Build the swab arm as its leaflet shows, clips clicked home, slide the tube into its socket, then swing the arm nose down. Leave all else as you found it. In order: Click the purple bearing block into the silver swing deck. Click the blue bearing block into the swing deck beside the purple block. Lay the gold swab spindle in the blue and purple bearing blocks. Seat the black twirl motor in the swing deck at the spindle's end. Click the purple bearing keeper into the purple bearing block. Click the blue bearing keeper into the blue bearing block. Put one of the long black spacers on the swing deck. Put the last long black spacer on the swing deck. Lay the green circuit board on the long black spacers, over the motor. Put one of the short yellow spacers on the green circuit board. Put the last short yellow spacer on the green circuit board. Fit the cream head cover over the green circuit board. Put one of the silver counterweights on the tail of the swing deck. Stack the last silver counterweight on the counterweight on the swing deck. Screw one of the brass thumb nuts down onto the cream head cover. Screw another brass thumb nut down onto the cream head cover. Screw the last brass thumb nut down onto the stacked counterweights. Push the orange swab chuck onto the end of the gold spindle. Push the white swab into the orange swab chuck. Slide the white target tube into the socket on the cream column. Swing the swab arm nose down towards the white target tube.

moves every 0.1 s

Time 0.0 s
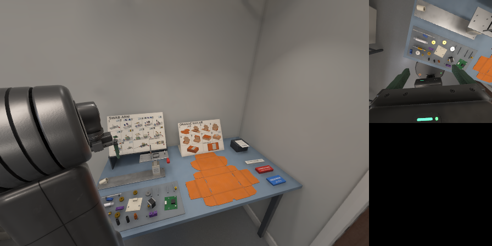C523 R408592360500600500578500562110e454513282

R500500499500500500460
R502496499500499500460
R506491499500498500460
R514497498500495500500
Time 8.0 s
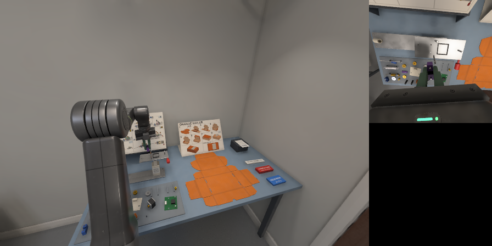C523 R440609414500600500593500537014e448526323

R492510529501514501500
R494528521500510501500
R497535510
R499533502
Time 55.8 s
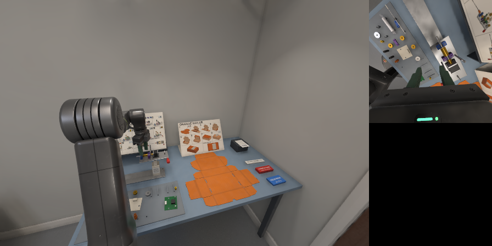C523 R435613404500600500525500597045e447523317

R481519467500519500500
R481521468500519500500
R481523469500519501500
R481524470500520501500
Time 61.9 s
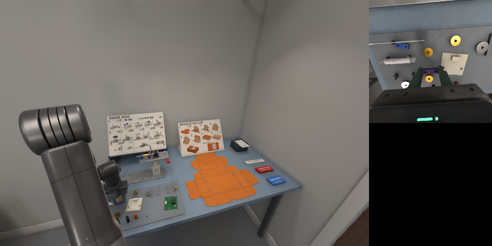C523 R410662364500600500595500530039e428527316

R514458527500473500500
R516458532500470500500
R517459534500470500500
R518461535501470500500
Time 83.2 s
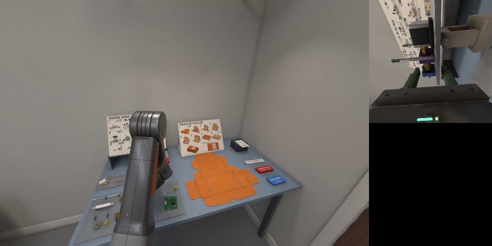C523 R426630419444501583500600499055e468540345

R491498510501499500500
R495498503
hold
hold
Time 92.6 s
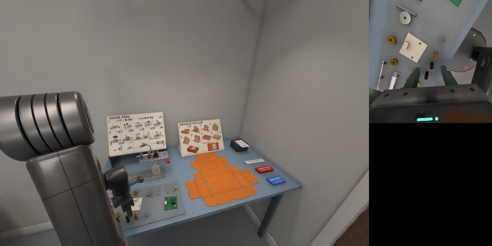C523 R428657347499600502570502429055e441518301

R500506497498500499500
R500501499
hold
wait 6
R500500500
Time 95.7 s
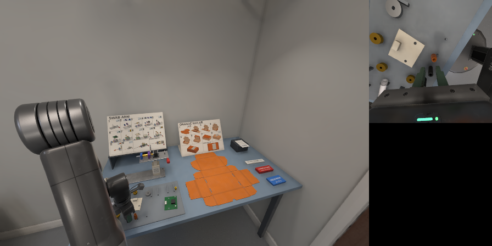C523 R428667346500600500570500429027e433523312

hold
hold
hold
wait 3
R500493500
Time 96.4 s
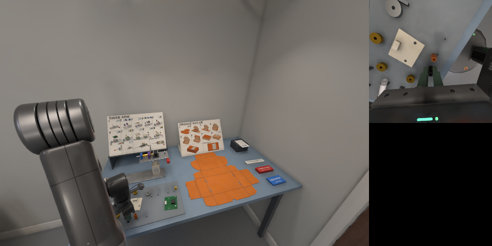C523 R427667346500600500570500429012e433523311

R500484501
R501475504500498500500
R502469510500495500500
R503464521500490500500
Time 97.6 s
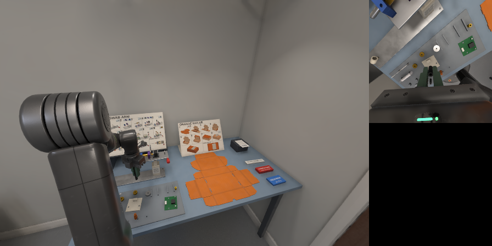C523 R432629381499600500595501470012e447518306

R506472544500484499500
R506473544500485500500
R506473545501485500500
R506474546501484500500
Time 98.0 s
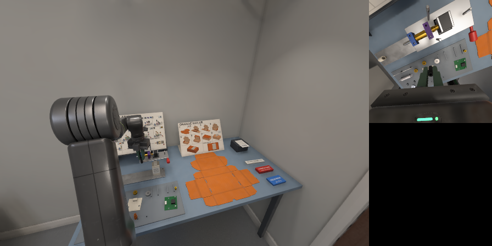C523 R435617401500600500600500493012e446522316

R506475546500484500500
R507478544500485500500
R506480543501486500500
R505485537501488500500
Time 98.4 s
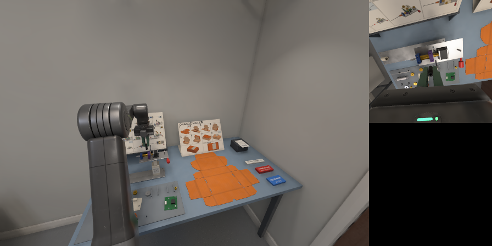C523 R438607420500600500599500515011e446530330

R504491530500491500500
R503498521500495500500
R502503512501498500500
R501503504501499500500
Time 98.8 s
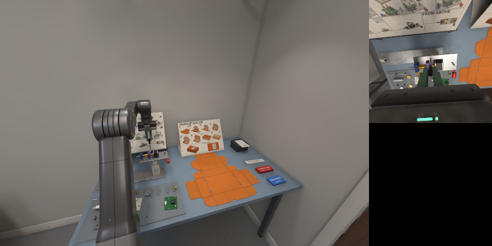C523 R439606430500600500597500524011e445536338

R500500500
hold
hold
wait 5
R500498498
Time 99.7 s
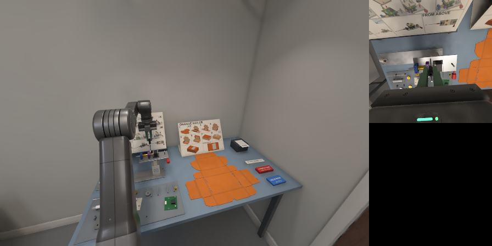C523 R439606431500600500597500525011e445536339

hold
hold
R499499498
hold
hold
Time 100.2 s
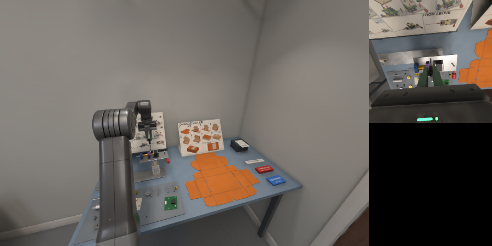C523 R439606431500600500597500525011e445536339

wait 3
R500502499
R500505499
R500506499
R500505498
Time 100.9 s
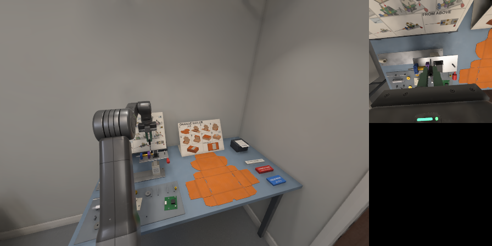C523 R439608431500600500597500525011e445536339

R500505498
R500505498
hold
R500500499
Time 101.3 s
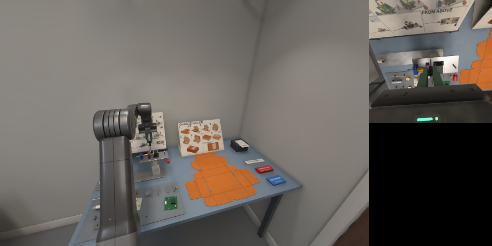C523 R439610430500600500597500525011e445536339

hold
hold
R500504498
R500509498
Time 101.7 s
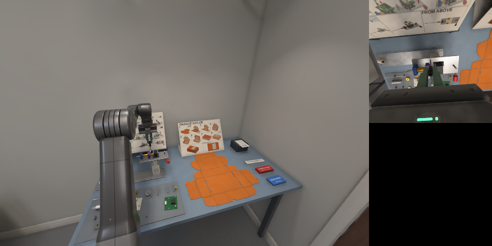C523 R439612431500600500597500525011e445537339

R500513499
R500515499
R500518499
R500518498
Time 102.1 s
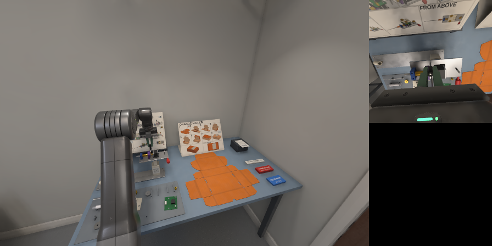C523 R439619431500600500597500525011e445538341

R500517498
R500515499
R500512499
R500510498
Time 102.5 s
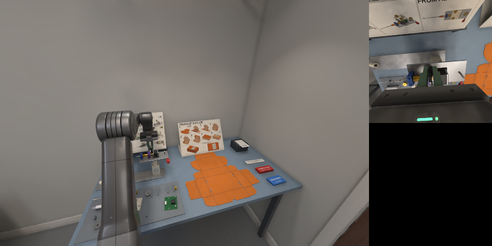C523 R439625431500600500597500525011e444539342

R500507498
R500506499
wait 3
R500500498500500500516
hold
hold
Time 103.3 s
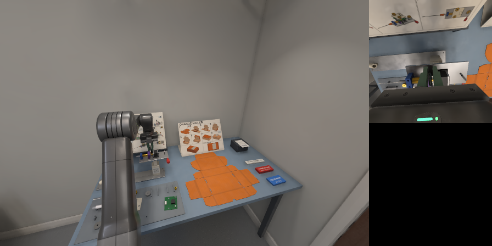C523 R439627431500600500597500525011e444540343

hold
hold
hold
R499494499
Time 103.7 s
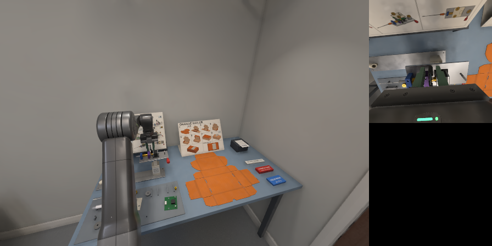C523 R439628431500600500597500525027e444540343

R499487499
R499478498
R500470496
R497465488
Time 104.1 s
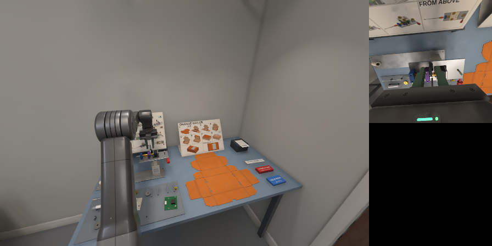C523 R439620430500600500597500525027e444538340

R494463475
R491471462
R488486453
R487500449
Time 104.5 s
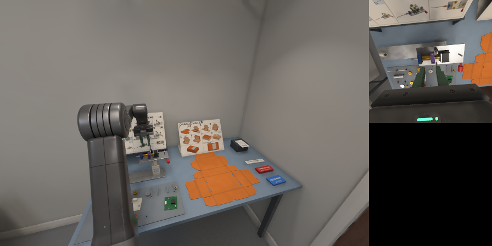C523 R435609416500600500597500525027e445528326

R487510449
R488516450
R487519451
R488521451
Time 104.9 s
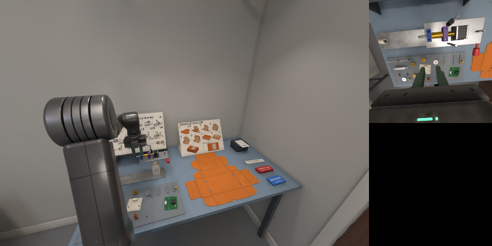C523 R430615395500600500597500525027e446520311

R489524452
R489526454
R489528455
R489529456
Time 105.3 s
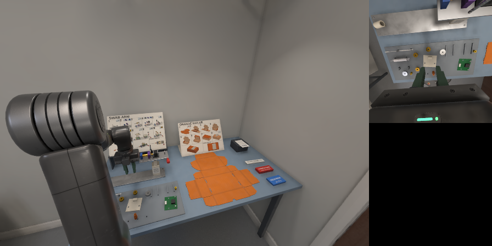C523 R425626376500600500597500525027e446517301

R489530457
R489530458
R490532458
R491533460
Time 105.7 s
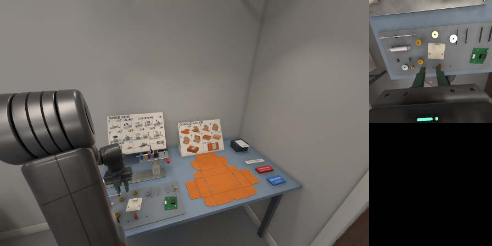C523 R420640358500600500597500525027e444516297

R491533462
R492531467
R494527474
R496522482
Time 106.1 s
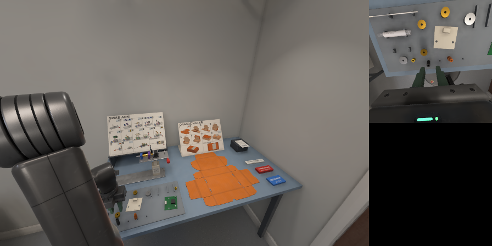C523 R417653344500600500597500525027e439518297

R498517489
R499511494
hold
hold
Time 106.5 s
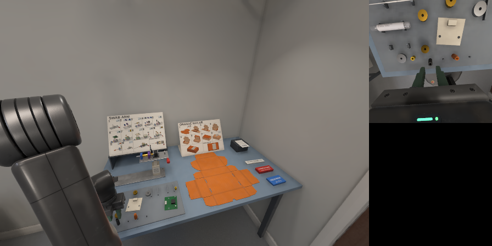C523 R416658341500600500597500525027e435519300

hold
hold
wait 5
R500501501
hold
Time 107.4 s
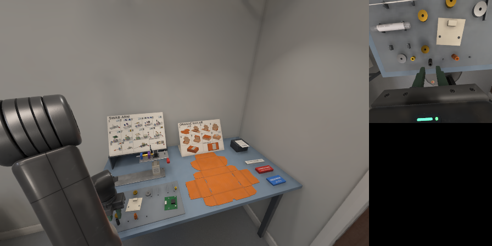C523 R416658342500600500597500525027e435519300

hold
hold
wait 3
R501507499
R501514499
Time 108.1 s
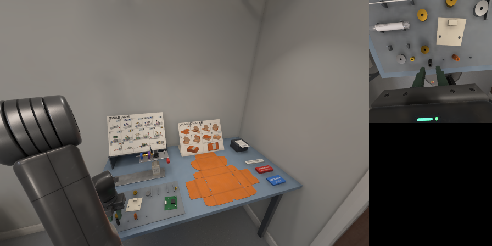C523 R416660341500600500597500525027e434520301

R500517500
R500516500
R500513500
R500508500
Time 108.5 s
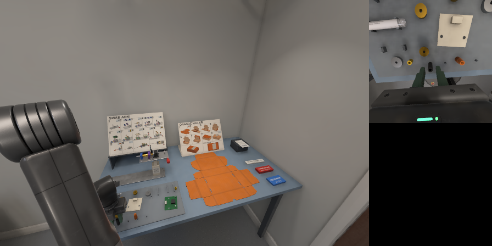C523 R416667342500600500597500525027e428523306

R501504500
R501501499
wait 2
R500499500500500500473
hold
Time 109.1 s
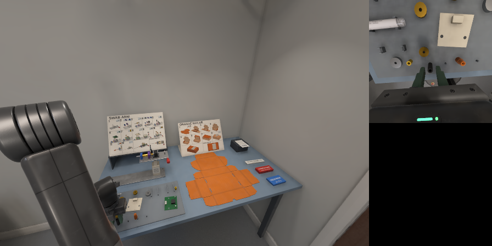C523 R416667342500600500597500525027e428524307

hold
hold
hold
hold
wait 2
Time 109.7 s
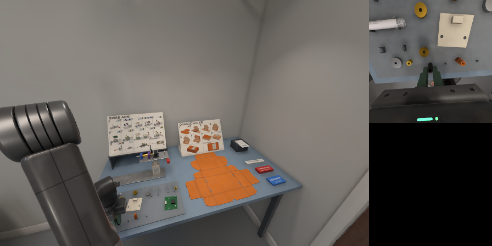C523 R416667342500600500597500525012e428524307

R501492499
R501483500
R502473505
R505467511
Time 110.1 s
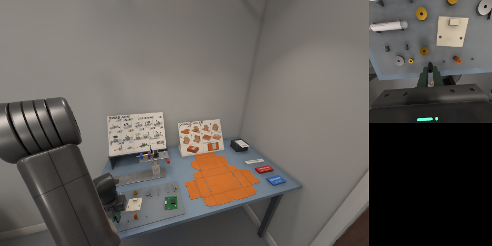C523 R416661342500600500597500525012e433520303

R509462521
R511460529
R513461535
R514462538
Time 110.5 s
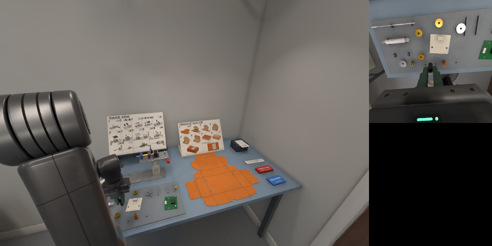C523 R421644354499600500597501525012e444516297

R515464540
R515465540
R515467541
R516468542
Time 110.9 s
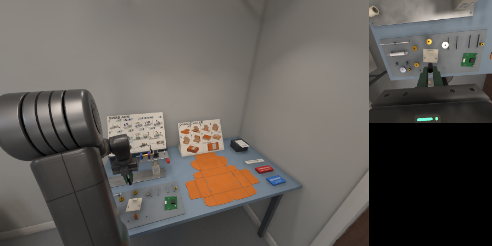C523 R427629371500600500597501525012e447516299

R516469543
R516469543
R516470543
R517472544
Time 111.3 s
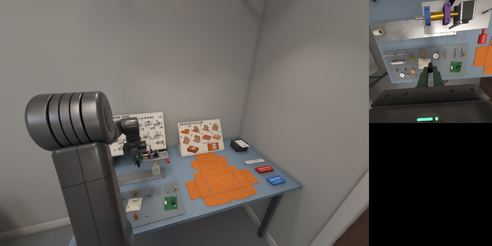C523 R434616390500600499597500525012e448519307

R517474544
R516477542
R514482537
R512488531
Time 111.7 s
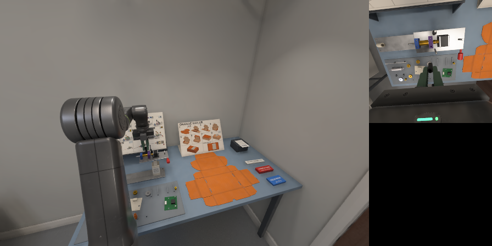C523 R441606408500600499597500525012e449523319

R508496521
R505502512
R502503505
hold
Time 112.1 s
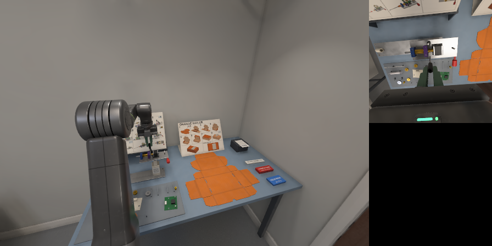C523 R443606414500600500597500525012e449526324

hold
R500499498
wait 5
R500498497
hold
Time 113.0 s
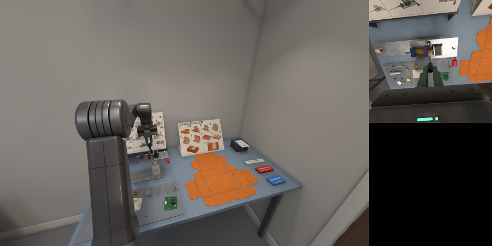C523 R443606414500600500597500525012e449526324

hold
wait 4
R499502499
R499504499
R500506498
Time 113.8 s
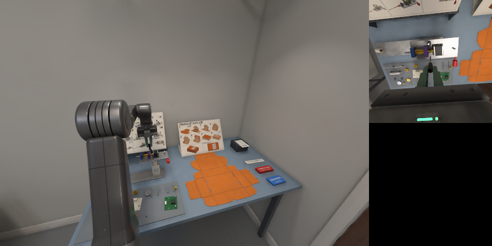C523 R443607414500600500597500525012e448526325

R500506498
R500505499
R500504499
hold
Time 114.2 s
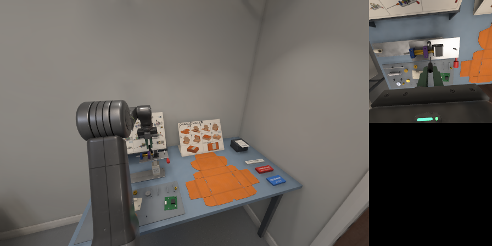C523 R443610414500600500597500525012e448527325

hold
R500499498
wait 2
R500504499
R500509499
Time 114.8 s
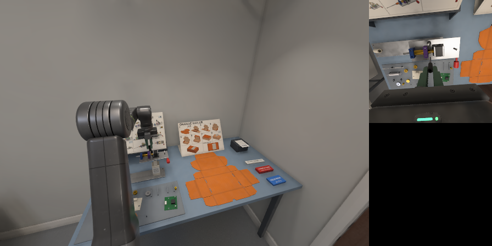C523 R443611414500600500597500525012e448527325

R500513499
R500515498
R500518498
R500519498
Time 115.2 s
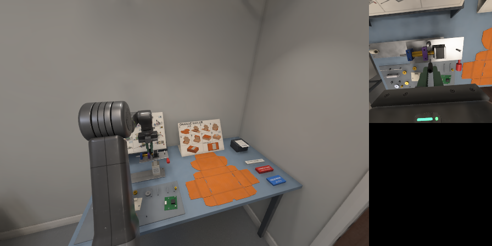C523 R443618414500600500597500525012e448528327

R500517499
R500515499
R500512499
R500510498
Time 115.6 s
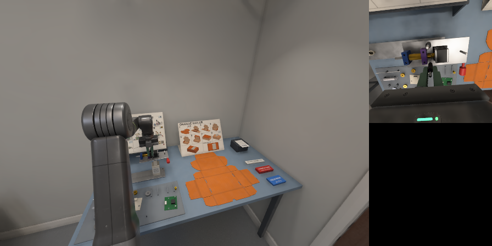C523 R443625414500600500597500525012e447529329

R500508498
R500505499
R500502499
hold
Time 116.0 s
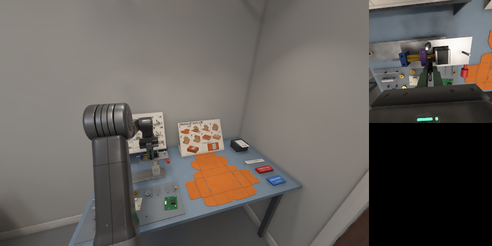C523 R443627414500600500597500525012e447530330

hold
R500500499500500500526
hold
hold
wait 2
